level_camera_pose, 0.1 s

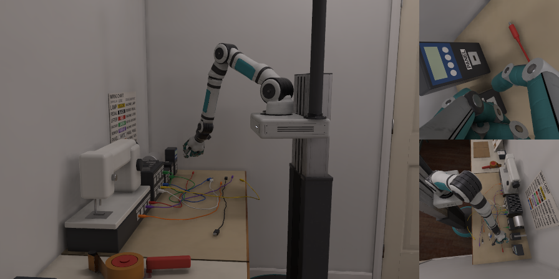R -114 426 2128, -37 73 57, -18 55 -82, 32, tips 0 26 111, 18 -6 136, -15 -17 77, -14 20 139, -27 -9 147. Base. Camera 561, 0 15 99, 100 0 0
R471606782463573557482555418032t500500500i500500500m500500500r500500500l500500500 B500500500

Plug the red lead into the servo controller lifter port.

R474614793473574562470555422035t500502496i502499501m501499503r499502501
